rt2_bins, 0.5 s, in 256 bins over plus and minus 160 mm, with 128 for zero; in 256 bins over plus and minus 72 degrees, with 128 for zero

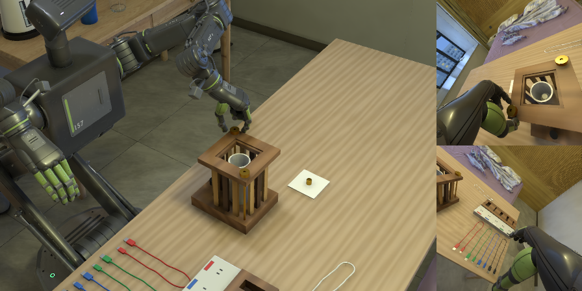R 368 -327 306, 0 0 -100, 100 0 0, 96, tips 15 -12 123, 21 106 124, 4 106 125, -13 107 122, -28 104 102. L 509 146 214, 0 0 -100, -85 -52 0, 21, tips 15 -22 124, 16 -72 125, 6 -43 71, -10 -40 61, -21 -39 56. Base. Camera 1195 -808 1128, -47 61 -64, 80 59 -3

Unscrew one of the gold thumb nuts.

0 128 128 128 128 128 128 0 128 128 128 128 128 128 128 128 128 128 128 128 128 128 128 129 128 127 128 128 80 199 128 128 128 128 128 128 128 128 129 128 129 129 128 128 130 128 128 128
